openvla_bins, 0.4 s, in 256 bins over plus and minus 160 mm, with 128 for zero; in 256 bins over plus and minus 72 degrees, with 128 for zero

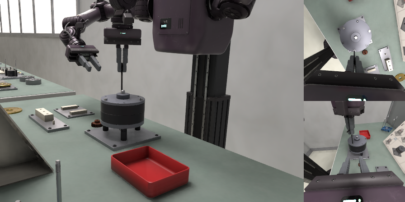R -209 -120 959, 56 62 -54, -75 11 -65, 28. L -94 -103 842, -4 98 22, -98 1 -19, 5. Base. Camera 293, 4 -97 -22

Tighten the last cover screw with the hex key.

128 128 128 128 128 128 64 128 127 127 128 140 131 0 128 128 128
